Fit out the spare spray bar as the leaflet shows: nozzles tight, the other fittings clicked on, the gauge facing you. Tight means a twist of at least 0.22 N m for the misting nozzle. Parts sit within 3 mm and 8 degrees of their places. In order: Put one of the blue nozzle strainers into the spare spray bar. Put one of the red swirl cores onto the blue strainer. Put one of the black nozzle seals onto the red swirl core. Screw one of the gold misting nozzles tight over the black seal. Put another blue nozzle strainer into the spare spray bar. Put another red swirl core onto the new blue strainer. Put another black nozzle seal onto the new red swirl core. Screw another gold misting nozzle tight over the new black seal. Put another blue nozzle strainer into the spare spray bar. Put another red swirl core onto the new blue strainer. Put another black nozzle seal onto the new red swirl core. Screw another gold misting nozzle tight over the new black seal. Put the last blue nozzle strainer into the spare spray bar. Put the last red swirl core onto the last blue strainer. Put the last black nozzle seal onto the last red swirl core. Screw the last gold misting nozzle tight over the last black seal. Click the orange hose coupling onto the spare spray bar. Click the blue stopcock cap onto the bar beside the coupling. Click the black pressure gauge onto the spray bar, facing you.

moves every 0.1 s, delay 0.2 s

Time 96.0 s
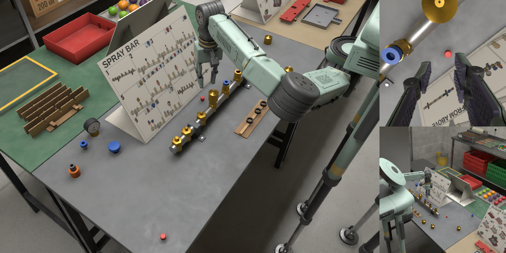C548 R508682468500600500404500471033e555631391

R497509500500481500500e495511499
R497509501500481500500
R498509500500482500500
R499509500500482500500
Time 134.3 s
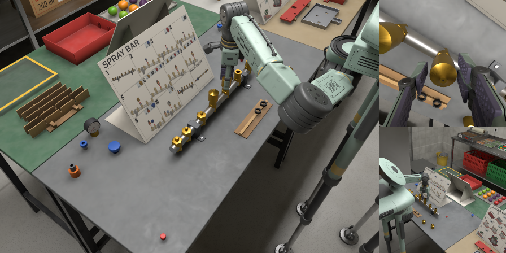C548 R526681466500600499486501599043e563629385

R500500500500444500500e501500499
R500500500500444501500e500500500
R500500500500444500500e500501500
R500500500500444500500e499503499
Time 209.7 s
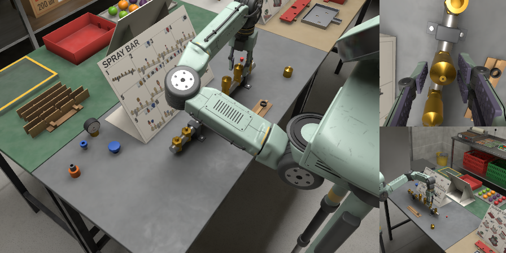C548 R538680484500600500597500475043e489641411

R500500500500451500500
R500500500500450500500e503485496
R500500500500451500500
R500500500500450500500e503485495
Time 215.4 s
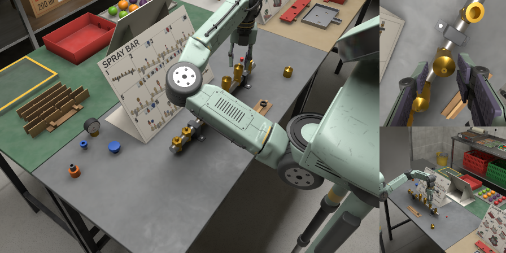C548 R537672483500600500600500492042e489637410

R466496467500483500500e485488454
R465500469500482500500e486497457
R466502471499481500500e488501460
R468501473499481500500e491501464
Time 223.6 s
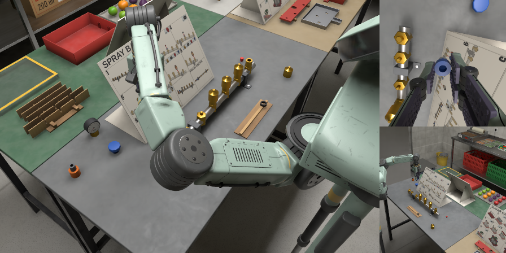C548 R469661426499600500409500542022e489622341

R541500535501501499500e488507531
R539501537501502499500e492501534
R539501538e496496536
R539499537500501500500e493503541
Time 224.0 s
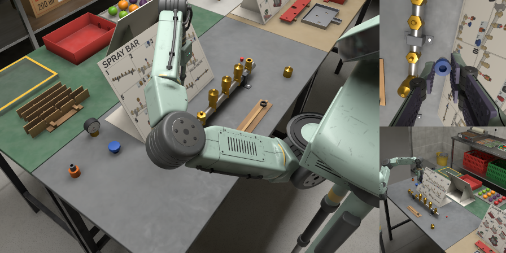C548 R487660441500600500410500544022e485621354

R538499536e495504543
R539501536500501500500e501498541
R541502535e502501543
R543502536501501500500e502507547
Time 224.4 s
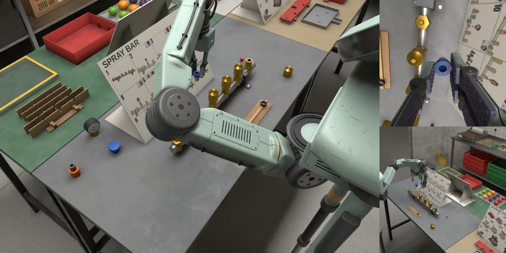C548 R504660457500600499411500545022e485621372

R540503536
R539502537501501499500
R539501539e517495545
R539501539501501500500e521494545
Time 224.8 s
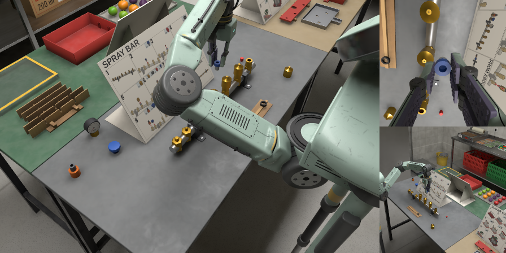C548 R521661472500600500411500546022e487622392

R538501538501501500500e520503546
R538500537501501500500e520511547
R538502537e524509545
R534509532e523505536
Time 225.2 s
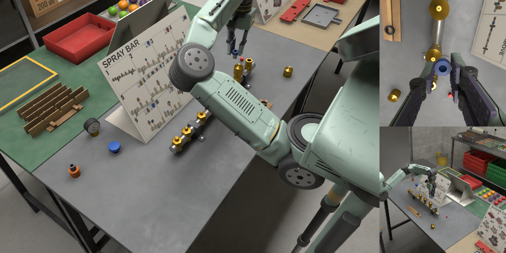C548 R538661489500600500412501547022e497623412

R529516526501501500500e519506527
R518521516
R506521507
R499513501
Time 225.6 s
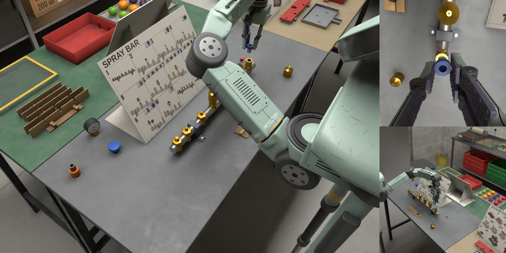C548 R551667500500600499412500548022e505626425

R499505499
hold
hold
hold
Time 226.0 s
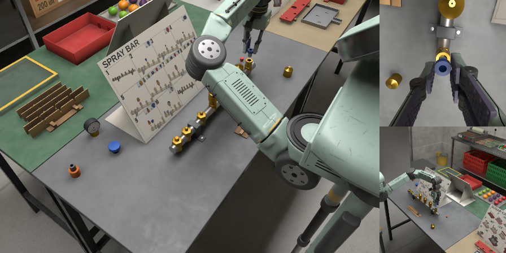C548 R551671500500600500412500548022e504628425

R500502501
R501504502
R501506503
R501506502
R500505502
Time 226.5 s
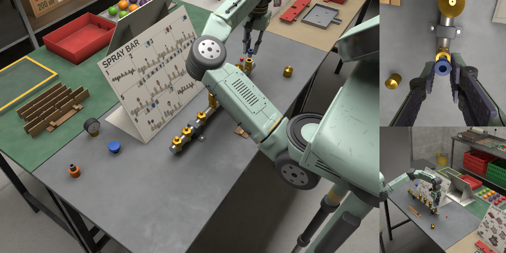C548 R551672501500600500412500548022e504629426

R500505501
R501506501
R501506500
R500506500
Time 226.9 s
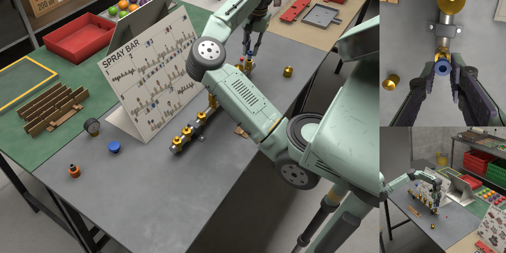C548 R551675501500600500412500548022e504630426

R499506500
R500506500
R500505500
R500505500
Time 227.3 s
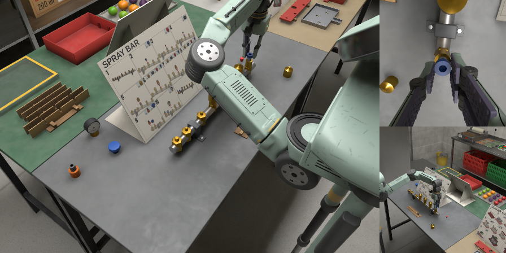C548 R551677501500600500412500548022e503631426

R500506500
R500506500
R500505500
R500505500
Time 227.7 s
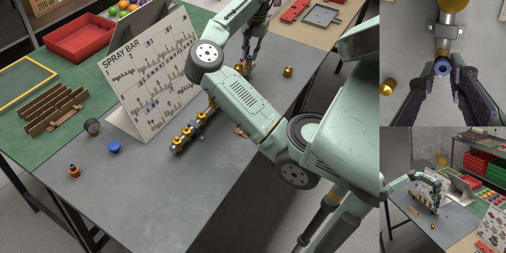C548 R551680501500600500412500548022e503633426

R500506500
R500505500
hold
hold
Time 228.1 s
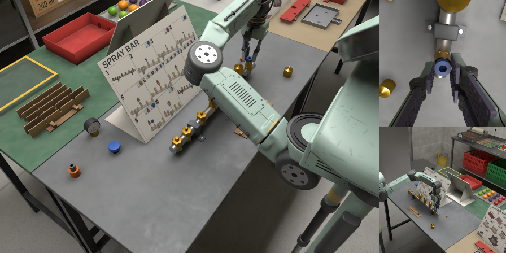C548 R551681501500600500412500548022e502634426

R500501500
hold
hold
hold
R500500500
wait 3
R500500500500500500515
R500500500500500500514
hold
hold
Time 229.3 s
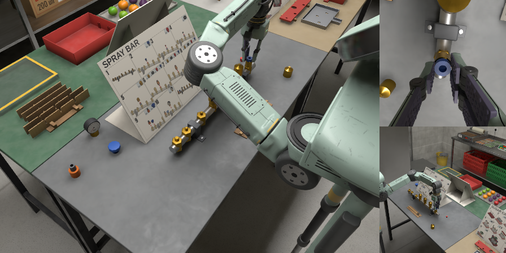C548 R551681501500600500412500548026e502634426

hold
hold
R500500500500500500497
R500494501
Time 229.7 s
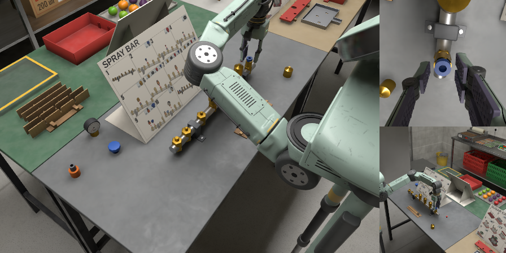C548 R551681501500600500412500548036e502634426

R500487502
R498486507
R495488514500501501500
R495499524
